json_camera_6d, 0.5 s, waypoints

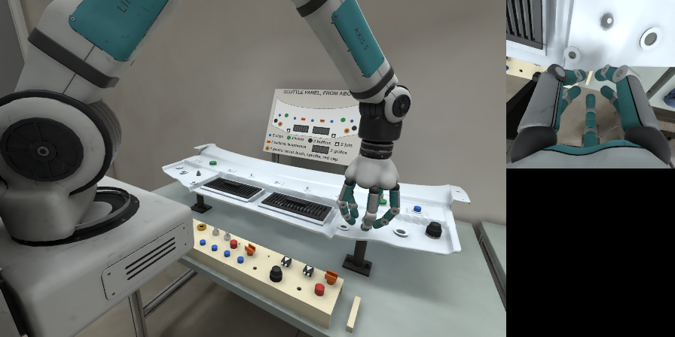R 250 113 550, -1 94 33, 35 31 -88, 36, tips 0 -26 147, 24 -8 147, 15 21 147, -15 21 147, -25 -8 147. Base. Camera 485, 1 -95 -33
{"arm": {"position": [0.250, 0.113, 0.550], "rotation": [0.936, -0.109, 0.336, 0.353, 0.310, -0.883], "gripper": 0.036, "thumb": [0.000, -0.026, 0.147], "index": [0.024, -0.008, 0.147], "middle": [0.015, 0.021, 0.147], "ring": [-0.015, 0.021, 0.147], "little": [-0.025, -0.008, 0.147]}, "base": [0.000, 0.000, 0.000]}

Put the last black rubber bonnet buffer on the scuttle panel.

{"arm": {"position": [0.137, 0.151, 0.553], "rotation": [0.628, -0.246, 0.738, 0.778, 0.212, -0.592], "gripper": 0.037, "thumb": [0.000, -0.026, 0.147], "index": [0.024, -0.008, 0.147], "middle": [0.015, 0.021, 0.147], "ring": [-0.015, 0.021, 0.147], "little": [-0.025, -0.008, 0.147]}, "base": [0.000, 0.000, 0.000]}
